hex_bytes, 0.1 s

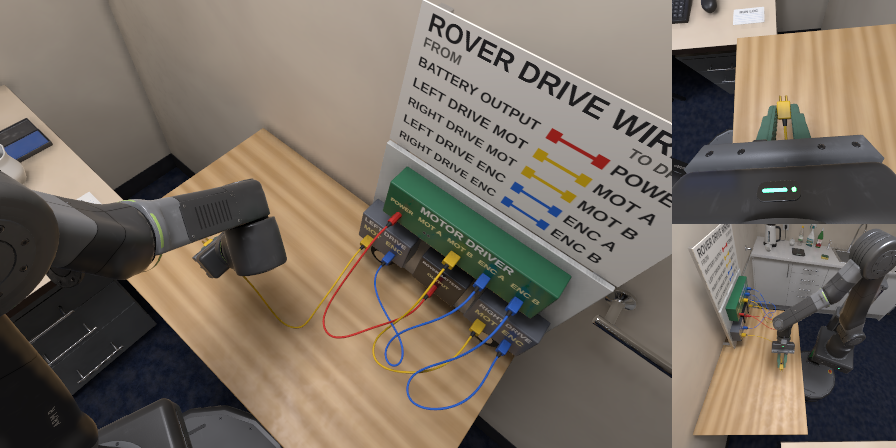R -196 694 379, -49 76 42, 65 0 76, 19. Camera 843, 5 84 53, 100 -6 0

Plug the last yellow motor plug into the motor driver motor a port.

7A48B16E36F980393EFFF
